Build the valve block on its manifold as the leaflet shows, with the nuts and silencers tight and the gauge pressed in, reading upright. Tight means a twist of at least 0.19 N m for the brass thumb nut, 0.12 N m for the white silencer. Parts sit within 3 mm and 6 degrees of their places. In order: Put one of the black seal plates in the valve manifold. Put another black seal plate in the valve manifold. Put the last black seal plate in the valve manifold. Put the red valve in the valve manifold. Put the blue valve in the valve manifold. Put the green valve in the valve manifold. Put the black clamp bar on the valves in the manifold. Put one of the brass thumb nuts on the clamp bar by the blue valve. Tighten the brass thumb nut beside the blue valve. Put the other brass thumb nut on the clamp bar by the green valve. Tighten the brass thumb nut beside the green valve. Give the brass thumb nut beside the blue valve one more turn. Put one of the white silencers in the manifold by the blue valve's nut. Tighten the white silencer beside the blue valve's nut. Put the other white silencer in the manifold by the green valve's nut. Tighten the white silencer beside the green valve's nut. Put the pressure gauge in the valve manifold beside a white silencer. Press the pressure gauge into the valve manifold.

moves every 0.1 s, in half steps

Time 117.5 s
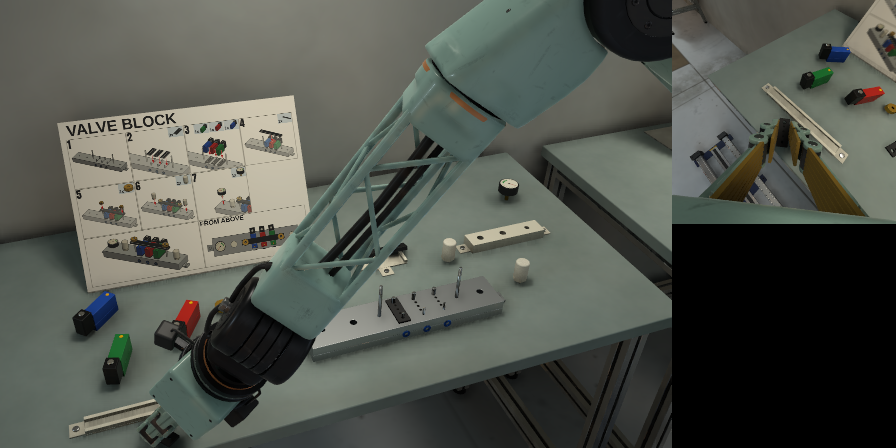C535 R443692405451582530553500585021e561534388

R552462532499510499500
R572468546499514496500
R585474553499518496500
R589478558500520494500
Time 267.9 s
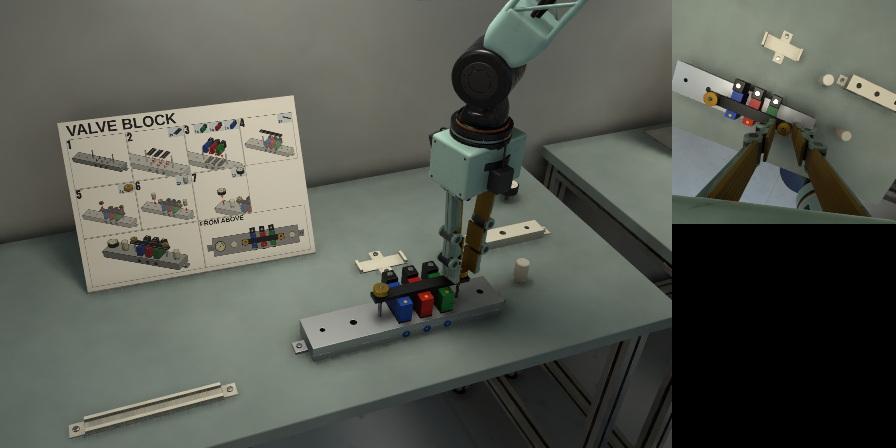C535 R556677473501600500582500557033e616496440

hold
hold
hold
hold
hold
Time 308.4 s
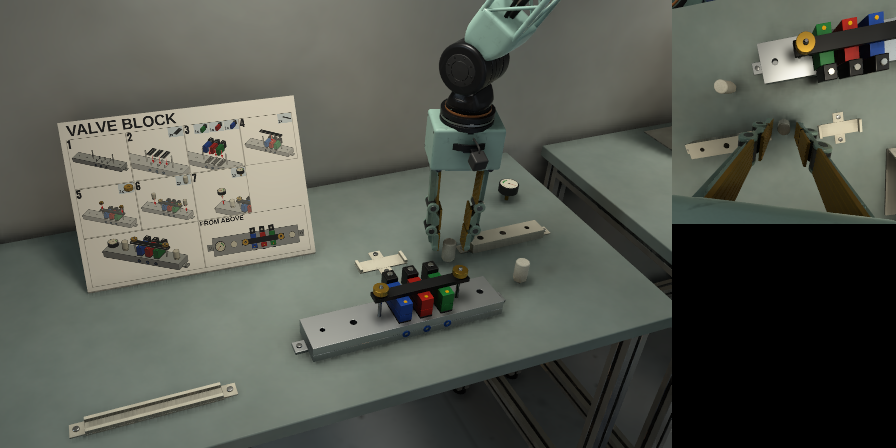C535 R557688507500600500400500497045e610507464

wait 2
R500500500500500500460
R500500500500500500460
R500500500500500500460
hold
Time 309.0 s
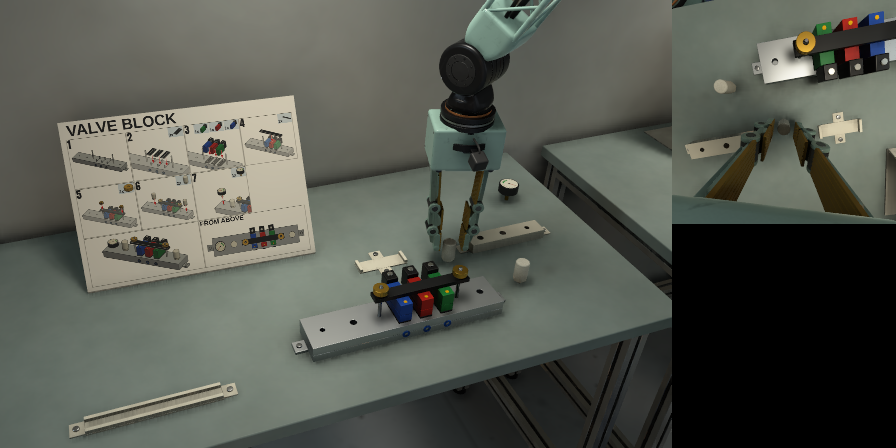C535 R557688507500600500400500497033e611507464

R500500500500500500467
hold
hold
hold
R500494500
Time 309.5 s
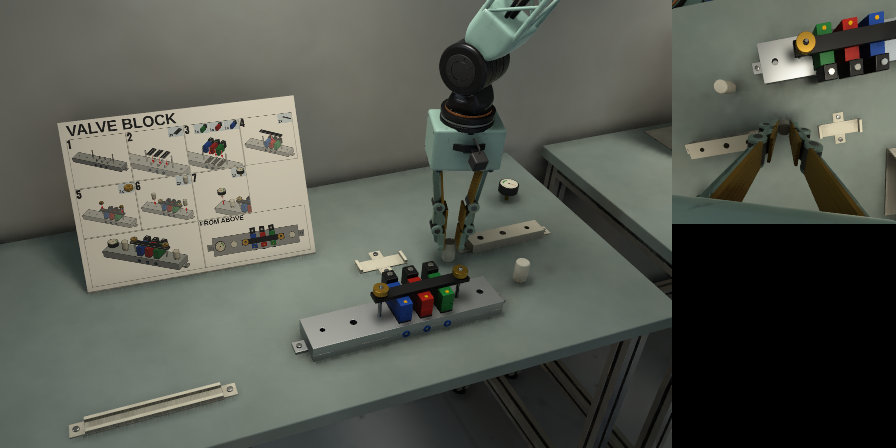C535 R557688507500600500400500497023e611507464

R500484500
R500462500
R499444499500498500500
R493434493503488503500
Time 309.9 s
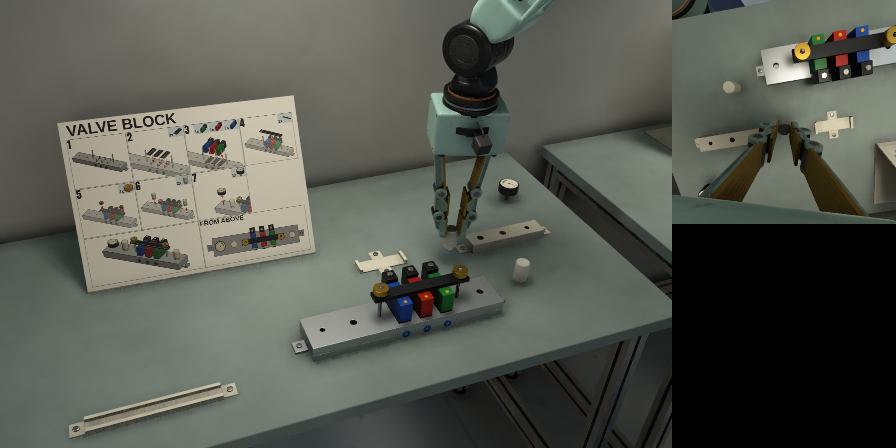C535 R557678507499600501400499495023e615504460

R487438487506478506500
R483452483507472507500
R480472480509468508500
R479488479510466510500
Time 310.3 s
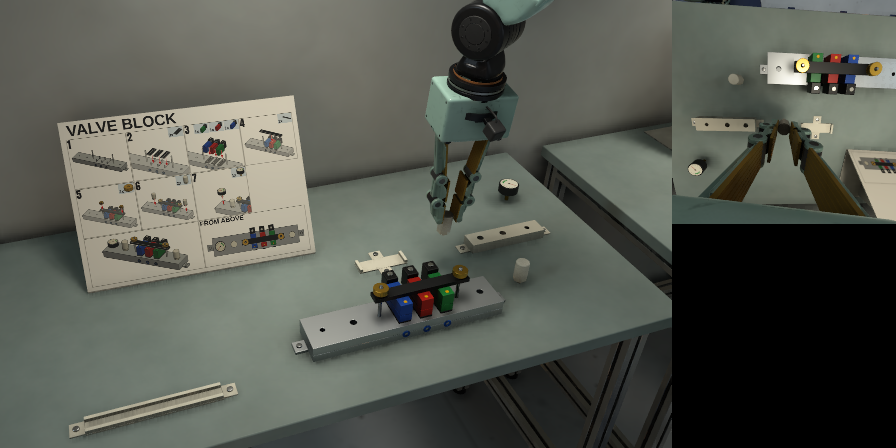C535 R553670503493600506404495473023e621497451

R482490479510466510500
R480492480510466510500
R480494480511466508500
R480496480513466510500
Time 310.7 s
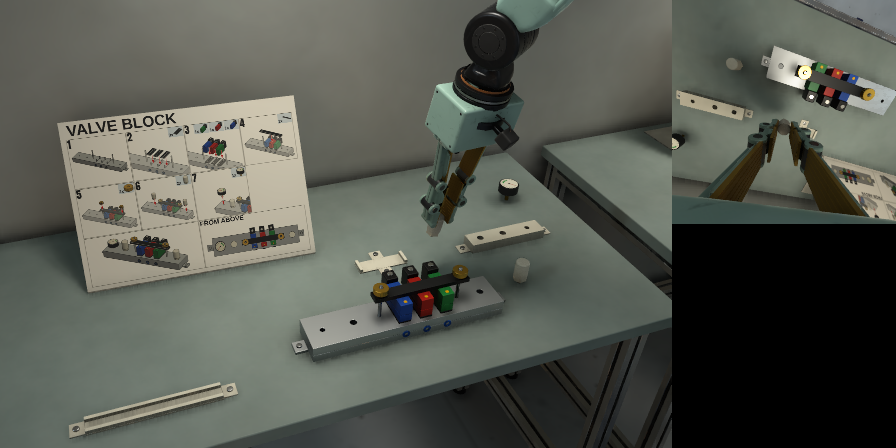C535 R549668499484598512415492448023e624495446

R482496479511464508500
R480494477513464507500
R480494477513466507500
R479496479513466504500
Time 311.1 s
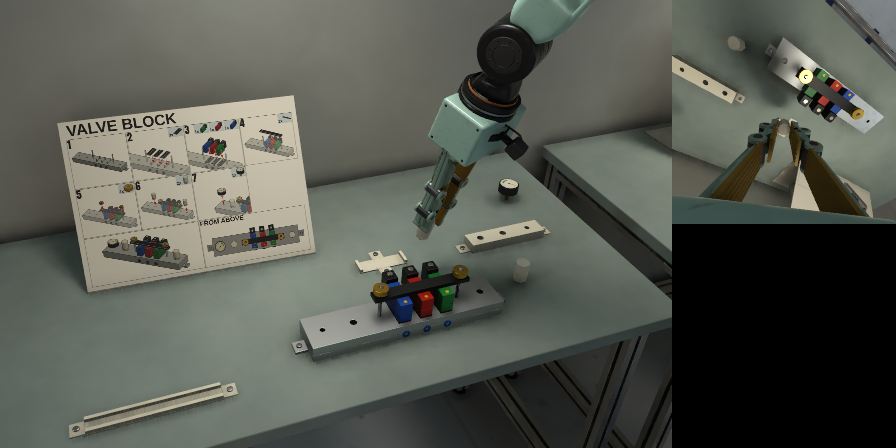C535 R545667494476596516430494429023e625493442

R479496479513466504500
R480496477511466503500
R482494479511466503500
R479496476513464501500
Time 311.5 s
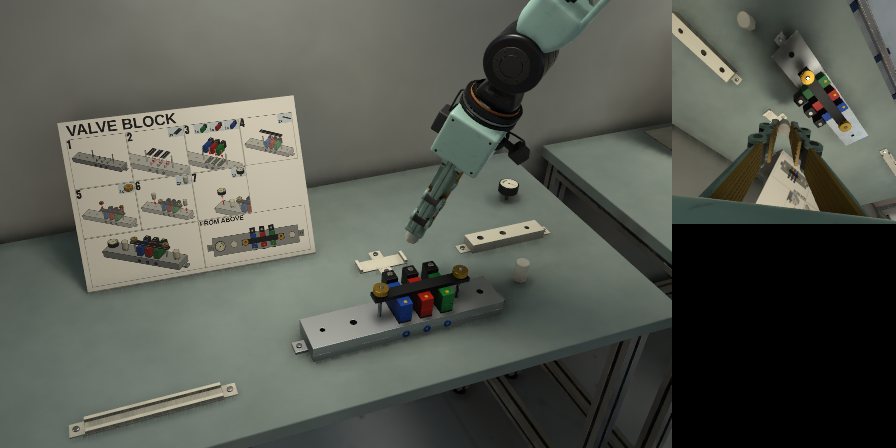C535 R541666490470594518451501413023e626492439

R479496476513464499500
R477494477513466499500
R479496476510466499500
R477496475511464497500
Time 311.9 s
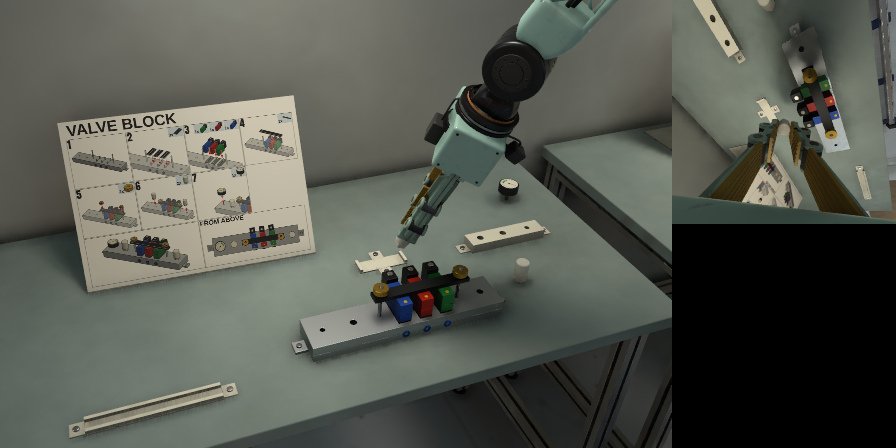C535 R535665484466592519479512403023e625492436

R479496476511464497500
R479494476510466496500
R479494476508466494500
R477496475508464491500
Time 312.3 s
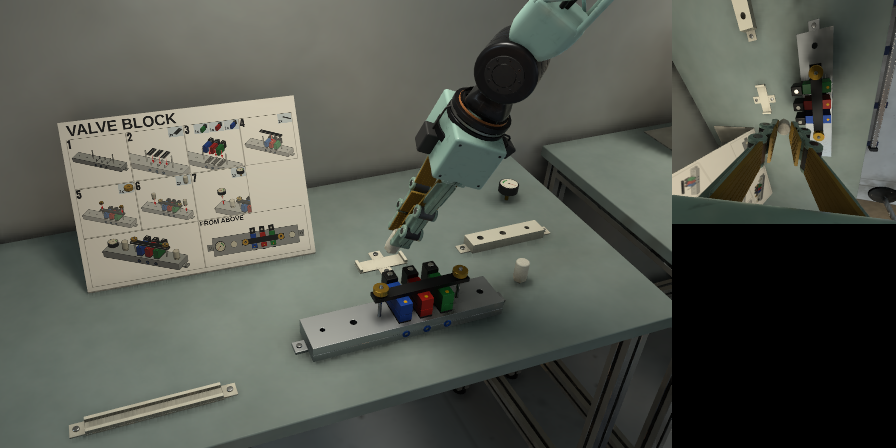C535 R531664479465592517507521402023e624492434

R479496476507466490500
R479496476507466490500
R479496476507464490500
R480496477506464489500
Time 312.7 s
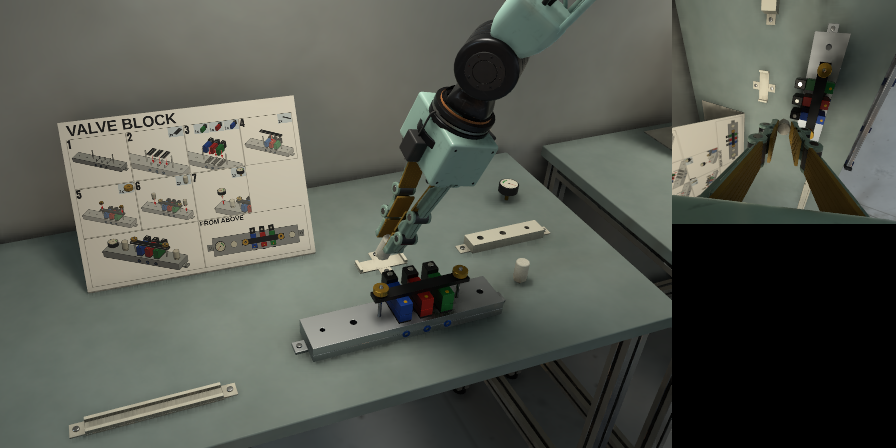C535 R526663474469594514534525409023e621492432

R480496477506466489500
R480496477504466487500
R479496479504466487500
R480496480501466487500
